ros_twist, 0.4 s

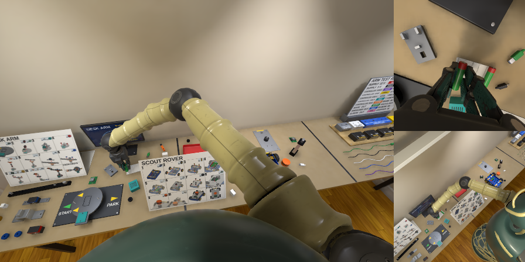R 684 324 830, 0 0 -100, 13 -99 0, 17. Base. Camera 128 -14 1673, 66 -12 -74, -18 -98 0

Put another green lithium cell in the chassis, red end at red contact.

twist: {linear: {x: -0.005, y: -0.041, z: 0.077}, angular: {x: 0.00, y: 0.00, z: -0.27}}
gripper: {position: 0.000}
cmd_vel: {linear: {x: 0.000, y: 0.000}, angular: {z: 0.000}}
